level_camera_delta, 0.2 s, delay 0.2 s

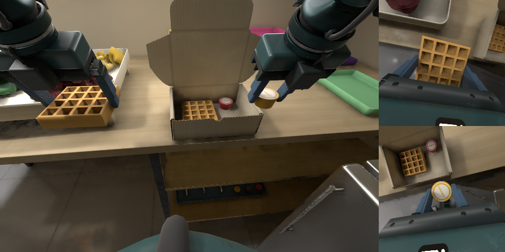R 154 177 288, -2 92 40, 100 0 7, 46. L -200 175 263, -2 95 30, 100 0 7, 105. Base. Head -4 42. Camera 340, 0 67 74, 100 0 0

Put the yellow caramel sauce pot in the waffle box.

R488516554500499500496 L500500500500500500495 B500500500
